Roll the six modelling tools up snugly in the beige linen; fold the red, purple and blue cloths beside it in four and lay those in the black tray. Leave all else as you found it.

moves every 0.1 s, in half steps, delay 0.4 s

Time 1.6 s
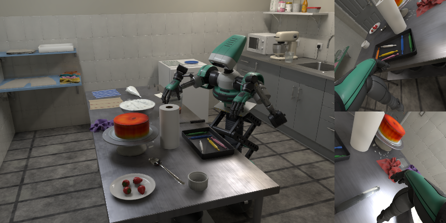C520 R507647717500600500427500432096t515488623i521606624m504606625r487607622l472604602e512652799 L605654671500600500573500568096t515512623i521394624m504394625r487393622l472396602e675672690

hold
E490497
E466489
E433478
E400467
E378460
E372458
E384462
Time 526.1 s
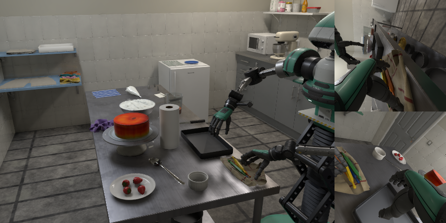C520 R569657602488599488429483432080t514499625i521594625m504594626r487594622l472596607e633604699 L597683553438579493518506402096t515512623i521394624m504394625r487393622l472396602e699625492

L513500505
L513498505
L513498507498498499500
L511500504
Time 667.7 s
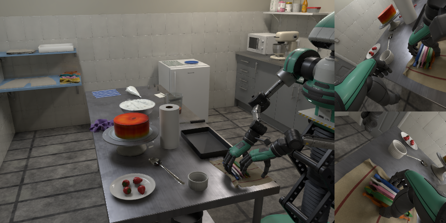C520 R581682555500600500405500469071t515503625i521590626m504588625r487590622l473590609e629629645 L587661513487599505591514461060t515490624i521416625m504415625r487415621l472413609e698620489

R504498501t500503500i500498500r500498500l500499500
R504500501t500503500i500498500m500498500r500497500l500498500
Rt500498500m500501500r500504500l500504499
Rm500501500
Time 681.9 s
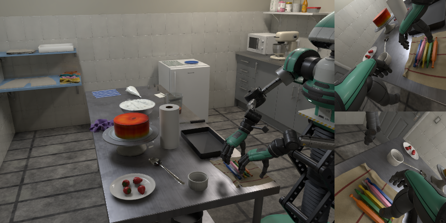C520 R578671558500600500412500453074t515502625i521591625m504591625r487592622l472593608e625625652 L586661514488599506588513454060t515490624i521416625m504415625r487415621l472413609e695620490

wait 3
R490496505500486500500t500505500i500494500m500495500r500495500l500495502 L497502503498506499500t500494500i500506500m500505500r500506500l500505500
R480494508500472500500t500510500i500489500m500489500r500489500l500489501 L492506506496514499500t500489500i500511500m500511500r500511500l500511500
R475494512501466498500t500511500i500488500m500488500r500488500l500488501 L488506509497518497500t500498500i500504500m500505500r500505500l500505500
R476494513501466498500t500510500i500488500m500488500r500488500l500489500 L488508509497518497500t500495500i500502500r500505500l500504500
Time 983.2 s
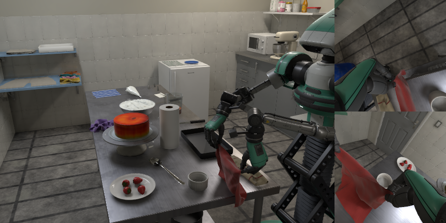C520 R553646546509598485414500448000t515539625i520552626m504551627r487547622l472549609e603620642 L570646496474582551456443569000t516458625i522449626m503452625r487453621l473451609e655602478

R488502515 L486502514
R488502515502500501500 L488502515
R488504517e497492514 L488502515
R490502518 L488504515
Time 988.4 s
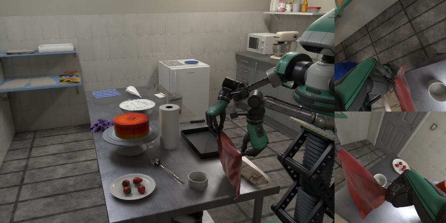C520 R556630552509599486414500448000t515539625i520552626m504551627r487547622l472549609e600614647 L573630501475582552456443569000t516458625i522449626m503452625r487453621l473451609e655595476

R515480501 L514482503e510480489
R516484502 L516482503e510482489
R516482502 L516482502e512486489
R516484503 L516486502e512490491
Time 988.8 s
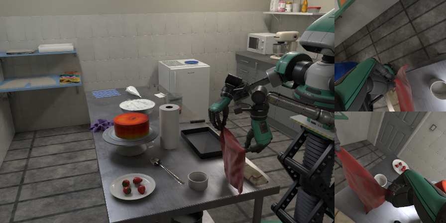C520 R559626553509599485414500448000t515539625i520552626m504551627r487547622l472549609e600613647 L576627502475582552456443569000t516458625i522449626m503452625r487453621l473451609e657592473

R516488503 L516488503e512488491
R518494504 L518492504e512486489
R517496506 L517494506e512486489
R514498507 L517496506e514488490
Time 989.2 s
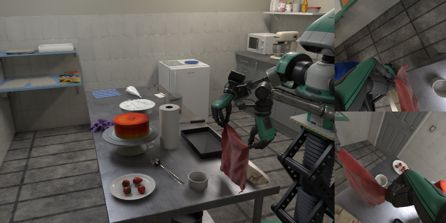C520 R563622553509599486414500448000t515539625i520552626m504551627r487547622l472549609e599613647 L580623502475582552456443569000t516458625i522449626m503452625r487453621l473451609e659588471

R513498507 L517498506e516492491
R513498505 L517500506e516492491
R516500503 L519502507e512488491
R516500503 L519500507
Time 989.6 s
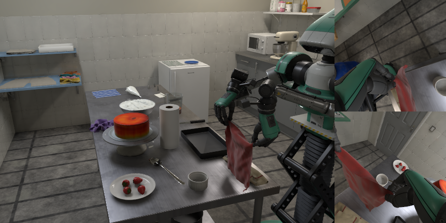C520 R566622554509599486414500448000t515539625i520552626m504551627r487547622l472549609e600613649 L584622504475582552456443569000t516458625i522449626m503452625r487453621l473451609e662586469

R515500505 L519498507
R515498505 L517498506
R517500506 L517500506
R517500506 L517498506
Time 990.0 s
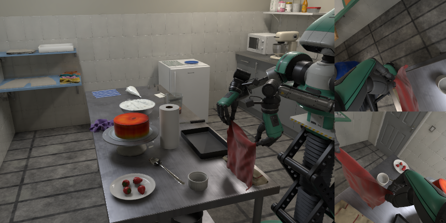C520 R569622555509599486414500448000t515539625i520552626m504551627r487547622l472549609e600614650 L587623505475582552456443569000t516458625i522449626m503452625r487453621l473451609e665584467

R515500505 L518498504
R515500505 L519500507
R514502507 L519500507
R514502507 L517500506
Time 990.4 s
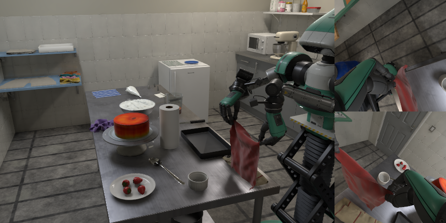C520 R572622556509599486414500448000t515539625i520552626m504551627r487547622l472549609e601614651 L590622506475582552456443569000t516458625i522449626m503452625r487453621l473451609e667584466

R515500505 L517500506
R513500505 L515500505
R511500504 L513498505
R509500503 L509498503
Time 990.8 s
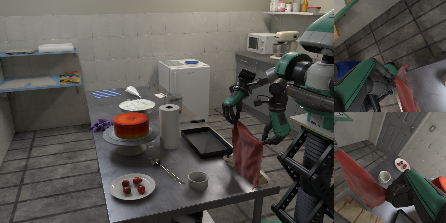C520 R576622558509599485414500448000t515539625i520552626m504551627r487547622l472549609e602615653 L595622507475582552456443569000t516458625i522449626m503452625r487453621l473451609e670584465

R506498502
hold
hold
L502500501
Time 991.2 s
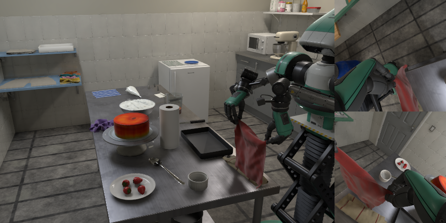C520 R578622558509599486414500448000t515539625i520552626m504551627r487547622l472549609e602615654 L597622508475582552456443569000t516458625i522449626m503452625r487453621l473451609e671584464

hold
R502500501
hold
hold
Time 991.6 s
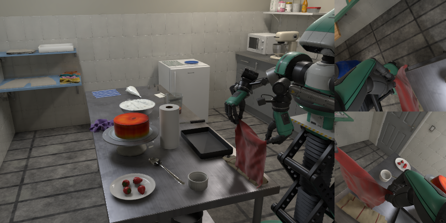C520 R578622559509599486414500448000t515539625i520552626m504551627r487547622l472549609e602615654 L597622508475582552456443569000t516458625i522449626m503452625r487453621l473451609e672584464

hold
hold
hold
hold
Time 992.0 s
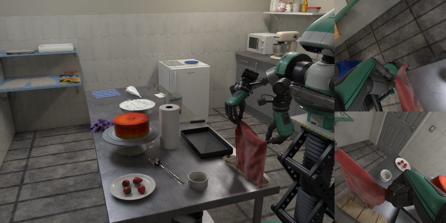C520 R578622559509599486414500448000t515539625i520552626m504551627r487547622l472549609e602615654 L597622508475582552456443569000t516458625i522449626m503452625r487453621l473451609e672584464

hold
hold
hold
hold
hold
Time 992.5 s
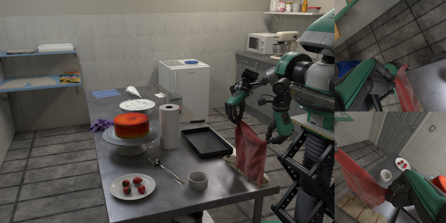C520 R578622559509599486414500448000t515539625i520552626m504551627r487547622l472549609e602615654 L597622508475582552456443569000t516458625i522449626m503452625r487453621l473451609e672584464

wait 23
R500500500 L499502502
R497502501498500499500 L499504502
R496506501 L501506503
R496508501 L501508503499498502500
R496510501 L501512504
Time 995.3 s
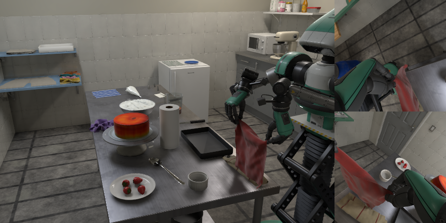C520 R578622559509599486414500448000t515539625i520552626m504551627r487547622l472549609e602615654 L597623508475582552456443569000t516458625i522449626m503452625r487453621l473451609e672585464

R493512502 L501514504
R491514501499498502500 L497514503
R490512499 L494512500
R486510497500500500500 L491510497
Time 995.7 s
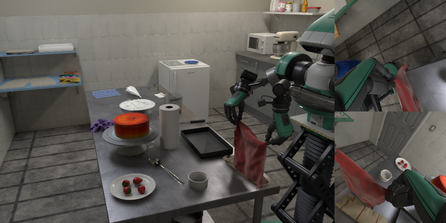C520 R577624559509598485414500448000t515539625i520552626m504551627r487547622l472549609e603616654 L597625509474582551456443569000t516458625i522449626m503452625r487453621l473451609e672585464

R485508495 L487508495
R483506494 L483506494
R481506493 L481506493
R481506493 L481506493
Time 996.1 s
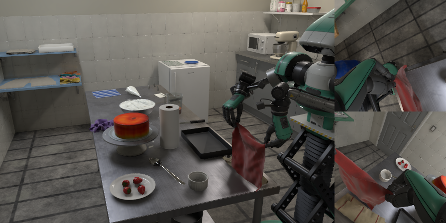C520 R575627558509598485415500448000t515539625i520552626m504551627r487547622l472549609e603617655 L596627509474582551456443569000t516458625i522449626m503452625r487453621l473451609e671586464

R481508493e498494499 L483506494
R480508495 L484506492
R482508496 L482506491
R486508493 L480510495
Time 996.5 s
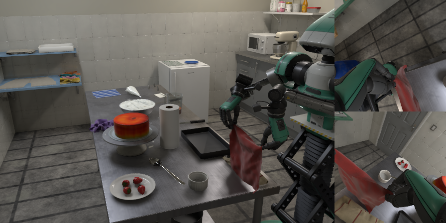C520 R571628557509598485415500448000t515539625i520552626m504551627r487547622l472549609e603617654 L592629508474582551456443569000t516458625i522449626m503452625r487453621l473451609e669587465

R484510492 L480510495
R484512492 L481512493
R483512494 L484512492
R485512495 L483512494
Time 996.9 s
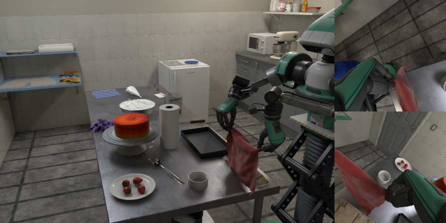C520 R568630556509598485415500448000t515539625i520552626m504551627r487547622l472549609e603616653 L588630506474582551456443569000t516458625i522449626m503452625r487453621l473451609e667587467

R485512495 L485512495
R485512495 L483514494
R483512494 L482514496
R485514495 L483514494
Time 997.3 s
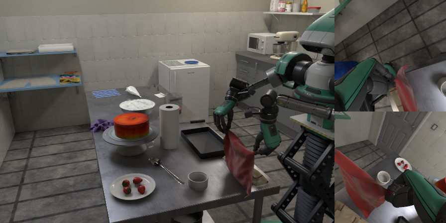C520 R564633554509598485415500448000t515539625i520552626m504551627r487547622l472549609e602617651 L584633505474582551456443569000t516458625i522449626m503452625r487453621l473451609e664588468

R485514495 L483514494
R485514495 L485514495
R485514495 L484514497
R485514495 L485514495
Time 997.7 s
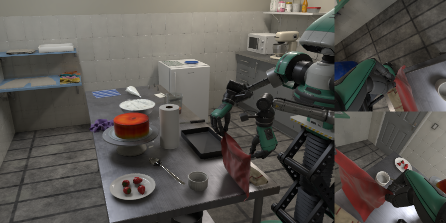C520 R560635553509598485415500448000t515539625i520552626m504551627r487547622l472549609e602617650 L581636504474582551456443569000t516458625i522449626m503452625r487453621l473451609e662589469

R485514495 L483514494
R485514495 L483514494
R485516495 L485516495
R486516493 L485516495
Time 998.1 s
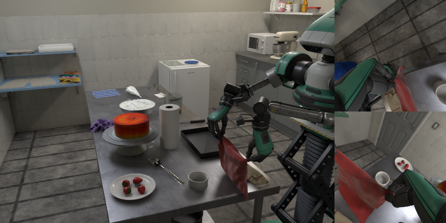C520 R557638552509598485415500448000t515539625i520552626m504551627r487547622l472549609e602618648 L577639503474582551456443569000t516458625i522449626m503452625r487453621l473451609e660590471

R487516495 L485514495
R487516495 L486514493
R486516497 L486516493
R486516497 L485516495
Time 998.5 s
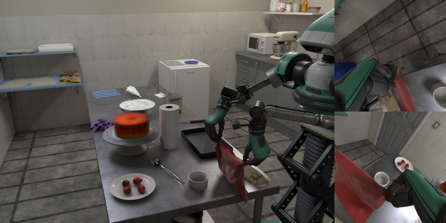C520 R554642551509598485415500448000t515539625i520552626m504551627r487547622l472549609e602618647 L574643501474582551456443569000t516458625i522449626m503452625r487453621l473451609e657591473

R487514495 L485516495
R487516495 L485516495
R487514495 L485516495
R489514496 L487512495
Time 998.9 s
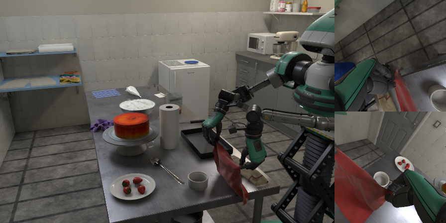C520 R551645550509598485415500448000t515539625i520552626m504551627r487547622l472549609e603619645 L571646500474582551456443569000t516458625i522449626m503452625r487453621l473451609e655592475

R492510497 L488510498
R494508498 L492508497
R496506499 L494506498e495494502
hold
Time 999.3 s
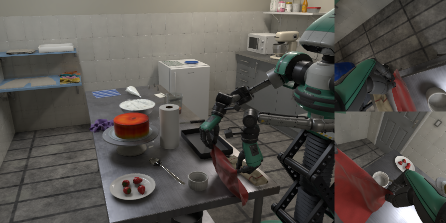C520 R548648549509598485415500448000t515539625i520552626m504551627r487547622l472549609e603619644 L568649499474582551456443569000t516458625i522449626m503452625r487453621l473451609e653593477

hold
hold
hold
hold
